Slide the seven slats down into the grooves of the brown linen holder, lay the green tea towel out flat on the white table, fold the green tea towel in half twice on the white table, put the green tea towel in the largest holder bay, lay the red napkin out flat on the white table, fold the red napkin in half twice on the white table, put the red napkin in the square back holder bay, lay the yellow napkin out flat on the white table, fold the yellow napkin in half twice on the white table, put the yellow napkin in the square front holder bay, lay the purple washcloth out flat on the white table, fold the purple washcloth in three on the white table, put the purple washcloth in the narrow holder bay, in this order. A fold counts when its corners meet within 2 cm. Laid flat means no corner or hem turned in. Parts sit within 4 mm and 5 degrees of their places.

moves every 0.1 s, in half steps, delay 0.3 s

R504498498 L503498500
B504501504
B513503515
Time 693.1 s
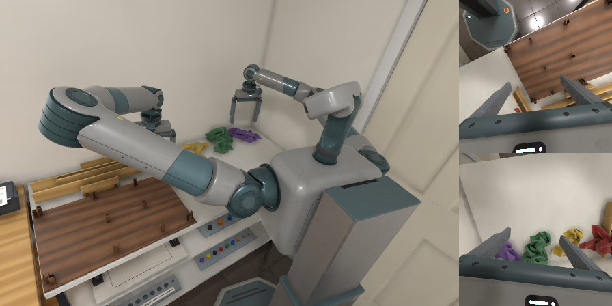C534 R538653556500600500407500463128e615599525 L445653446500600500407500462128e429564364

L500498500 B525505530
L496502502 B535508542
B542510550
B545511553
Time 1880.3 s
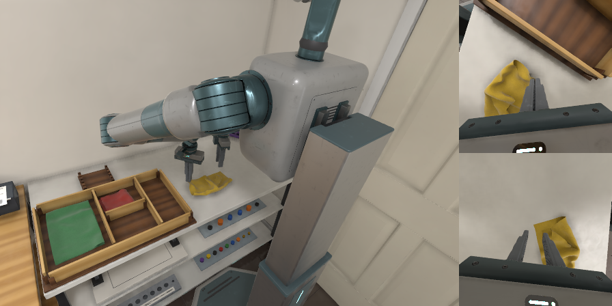C534 R510700520499600500530500405037e592614536 L474706486500600500402500522001e424607424

R508530499497536500500
R510532500496538499500
R510532500497536500500
R507528500497532500500
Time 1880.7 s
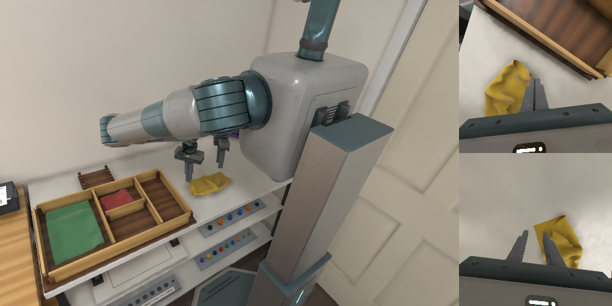C534 R511703520499600499521499402036e593616535 L474706486500600500402500522001e424607424

R506526499498522499500
R503520500500514500503
R501518498
R501516498500504500496
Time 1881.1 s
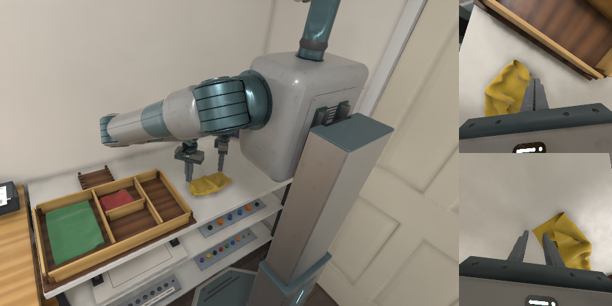C534 R512707520499600497502497400036e594620532 L474706486500600500402500522001e424607424

R500514497
R500514497500500500496
R501512498
R502512497500500500497
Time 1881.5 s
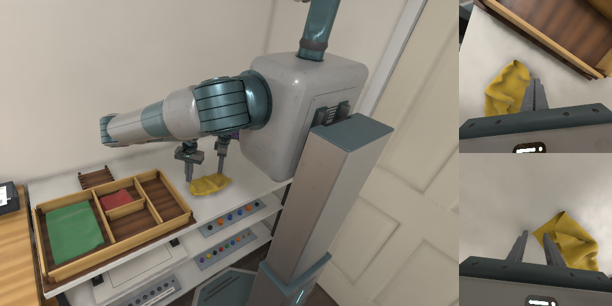C534 R513712521499600497494497400038e595622531 L474706486500600500402500522001e424607424

R501508496
R500504493499500502495
R500502493
R500500490499500502495
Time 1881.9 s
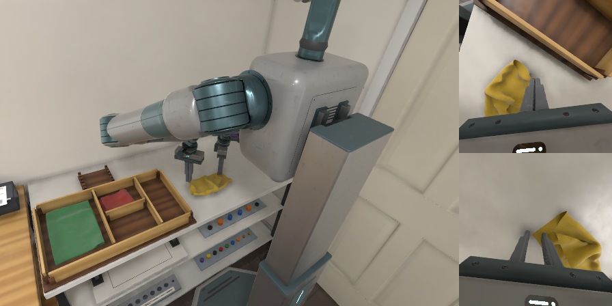C534 R513714521500600496493496400031e594623530 L474706486500600500402500522001e424607424

R500500490497500500500
R501500488497500500495
R500500487496500499500
R500500487496500499494
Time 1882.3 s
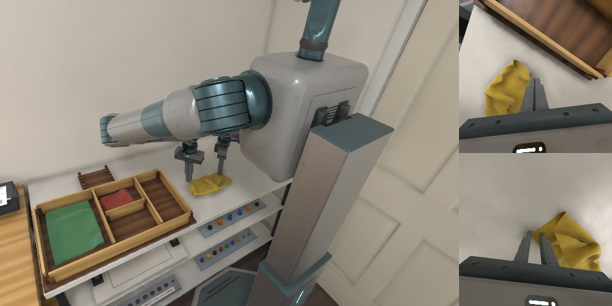C534 R513715520499600496493496400022e594623530 L474706486500600500402500522001e424607424

R500502487494500501500
R500502490494500501497
R500502490
R500502490494500501497
